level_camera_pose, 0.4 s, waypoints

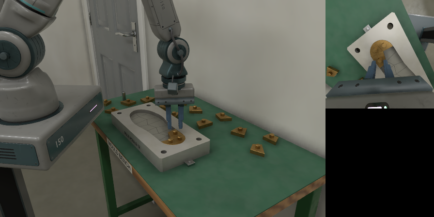R 22 376 736, 0 100 0, -100 0 -2, 21. Base. Camera 1231, -2 40 92, 100 4 0
R505594434500600500400500498021 B500500500

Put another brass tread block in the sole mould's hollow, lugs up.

R511590473500600500405500469030
